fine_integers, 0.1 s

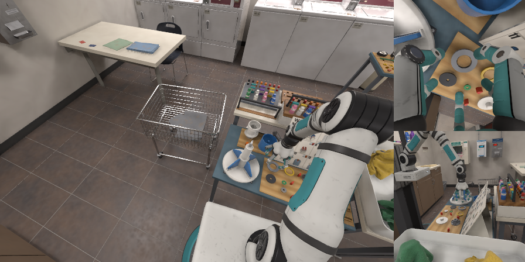R 563 -113 823, -2 -1 -100, -45 -89 2, 88, tips 0 -52 147, 49 -16 147, 31 42 147, -31 42 147, -49 -16 147. Base. Camera 15 207 1645, 59 17 -79, 28 -96 0
56345,-11301,82279,30412,-7164,-273,8807,0,-5182,14657,4898,-1619,14654,3080,4226,14699,-3073,4194,14669,-4908,-1586,14671,0,0,0

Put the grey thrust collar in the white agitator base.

55795,-12786,79470,30793,-5927,-50,8867,0,-5174,14655,4870,-1620,14656,3044,4196,14700,-3047,4182,14671,-4941,-1588,14674,0,-3,4
